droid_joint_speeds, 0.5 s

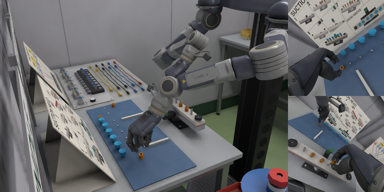R joints 17 49 -78 121 16 -113 73, 385 -22 129, 1 -1 -100, 100 0 1, 8, tips 15 34 124, 24 55 126, 6 57 125, -10 43 56, -22 41 51. L joints 30 88 -112 71 62 -43 60, 645 162 58, -1 -1 -100, -100 1 1, 28, tips 15 -25 124, 24 -68 126, 7 -68 126, -10 -40 66, -21 -39 59. Torso joints 621. Base. Camera 946 848 625, -38 -81 -45, -90 44 -3

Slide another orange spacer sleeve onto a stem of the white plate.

[-0.01, -0.01, -0.01, 0.00, -0.01, 0.00, 0.01, 1.00, 0.000, 0.000, 0.000, 0.000, 0.000, 0.000, 0.000, 0.000, 0.000, 0.000, 0.000, 0.000, 0.000, 0.000, 0.000, -0.01, -0.01, 0.00, -0.02, 0.00, 0.00, -0.01, 0.71, 0.000, 0.000, 0.000, 0.000, 0.000, 0.000, 0.000, 0.000, 0.000, 0.000, 0.000, 0.000, 0.000, 0.000, 0.000, 0.000, 0.000, 0.000, 0.000]
